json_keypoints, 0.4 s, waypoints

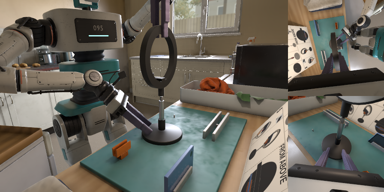R 459 -29 863, 50 50 -70, 71 -71 0, 50. L 497 4 1186, 0 0 -100, -99 -15 0, 20. Base. Camera 874 -452 1161, -68 67 -29, 71 70 -4
{"right": {"points": [398.9, -89.4, 947.6, 434.7, -4.3, 863.4, 484.3, -53.6, 863.6]}, "left": {"points": [497.0, 4.0, 1305.7, 477.3, 1.0, 1185.8, 516.5, 6.9, 1185.7]}, "base": [0.0, 0.0, 0.000]}

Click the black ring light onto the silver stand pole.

{"right": {"points": [399.5, -89.6, 943.5, 434.5, -4.7, 858.6, 484.1, -54.1, 858.5]}, "left": {"points": [497.9, 4.3, 1303.9, 487.7, 2.8, 1183.9, 507.5, 5.7, 1183.9]}}
